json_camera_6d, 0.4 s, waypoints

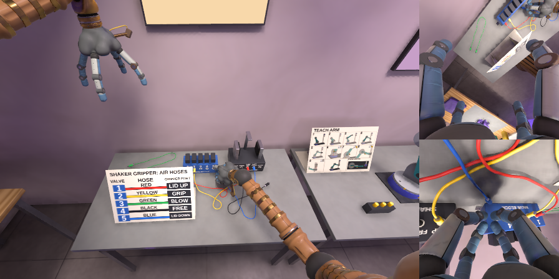R 62 198 1083, -33 7 94, -77 -61 -22, 15, tips 0 -18 179, 18 0 179, 0 17 179, -18 0 179. L -361 -220 667, 0 72 69, 100 -2 3, 195, tips 0 110 179, 110 0 179, 0 -110 179, -110 0 179. Base. Camera 963, 0 -72 -70
{"right": {"position": [0.062, 0.198, 1.083], "rotation": [-0.555, 0.792, -0.254, -0.765, -0.606, -0.218], "gripper": 0.015, "thumb": [0.000, -0.018, 0.179], "index": [0.018, 0.000, 0.179], "middle": [0.000, 0.017, 0.179], "ring": [-0.018, 0.000, 0.179]}, "left": {"position": [-0.361, -0.220, 0.667], "rotation": [-0.037, -0.694, 0.719, 0.999, -0.025, 0.027], "gripper": 0.195, "thumb": [0.000, 0.110, 0.179], "index": [0.110, 0.000, 0.179], "middle": [0.000, -0.110, 0.179], "ring": [-0.110, 0.000, 0.179]}, "base": [0.000, 0.000, 0.000]}

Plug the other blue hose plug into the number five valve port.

{"right": {"position": [0.052, 0.213, 1.103], "rotation": [-0.449, 0.865, -0.225, -0.859, -0.487, -0.160], "gripper": 0.015, "thumb": [0.000, -0.017, 0.178], "index": [0.017, 0.000, 0.178], "middle": [0.000, 0.018, 0.179], "ring": [-0.018, 0.000, 0.179]}, "left": {"position": [-0.361, -0.220, 0.666], "rotation": [-0.037, -0.694, 0.719, 0.999, -0.024, 0.028], "gripper": 0.195, "thumb": [0.000, 0.110, 0.179], "index": [0.110, 0.000, 0.179], "middle": [0.000, -0.110, 0.179], "ring": [-0.110, 0.000, 0.179]}, "base": [0.000, 0.000, 0.000]}
